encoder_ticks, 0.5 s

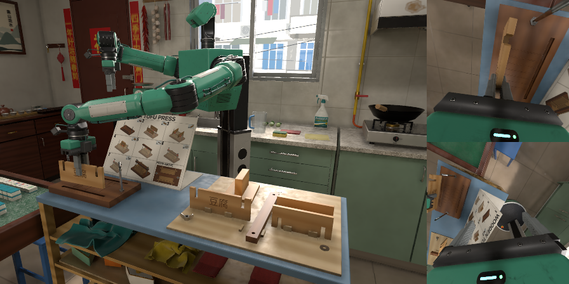R joints 105 27 -88 102 -76 96 -83, 536 -59 372, 0 -1 -100, -34 -94 1, 110. L joints 78 31 -89 68 -102 81 -17, 733 241 104, 5 5 -100, -82 -56 -7, 10. Torso joints 749. Base. Camera 825 1280 476, -51 -82 -27, -85 53 0
3240,2352,1044,3211,1186,3135,1098,110,2933,2396,1036,2819,885,2968,1850,10,749,0,0,2048

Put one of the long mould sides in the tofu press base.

3240,2352,1044,3211,1186,3135,1098,110,2916,2387,1032,2797,879,2949,1841,0,749,0,0,2048
